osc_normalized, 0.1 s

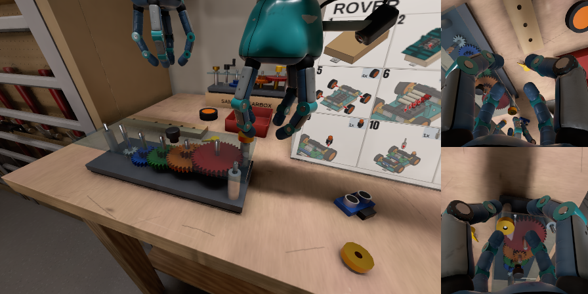R 366 72 106, -1 -1 -100, -88 48 0, 41, tips 0 -27 123, 27 0 123, 0 28 123, -27 0 123. L 426 284 173, 0 0 -100, 86 50 0, 36, tips 0 25 123, 24 0 123, 0 -25 123, -25 0 123. Base. Head 26 33. Camera 157 39 197, 75 37 -55, 44 -90 0

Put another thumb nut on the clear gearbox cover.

[-0.014, -0.096, 0.008, 0.001, -0.001, -0.024, 0.35, 0.000, 0.000, 0.000, 0.000, 0.000, 0.000, 0.000, 0.000, 0.000, 0.000, 0.000, 0.000, 0.000, 0.000, 0.000, 0.000, 0.000, 0.000, 0.43, 0.000, 0.000, 0.000, 0.000, 0.000, 0.000, 0.000, 0.000, 0.000, 0.000, 0.000, 0.000, 0.000, 0.000, 0.000, 0.000, 0.000]
